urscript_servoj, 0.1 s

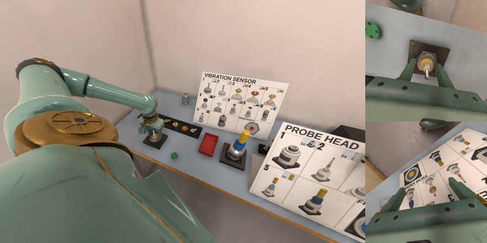R joints 121 33 -119 80 -96 97 -173, 547 -226 250, 0 0 -100, -5 100 0, 110. L joints 61 98 -88 123 95 -71 72, 272 458 41, 0 0 -100, -39 92 0, 50. Torso joints 368. Base. Head 48 45. Camera 110 61 547, 47 53 -71, 74 -67 0
servoj([2.1128, 0.5705, -2.0742, 1.3954, -1.6674, 1.6851, -3.0107]) # right
rq_move(0) # right
servoj([1.0665, 1.7122, -1.5394, 2.1551, 1.6521, -1.2470, 1.2566]) # left
rq_move(138) # left
set_torso([0.368])
set_base([0.000, 0.000, 0.0000])
set_head([0.8360, 0.7839])

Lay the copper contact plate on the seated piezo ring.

servoj([1.0689, 1.7140, -1.5349, 2.1553, 1.6592, -1.2533, 1.2556]) # left
set_base([0.000, 0.000, -0.0002])
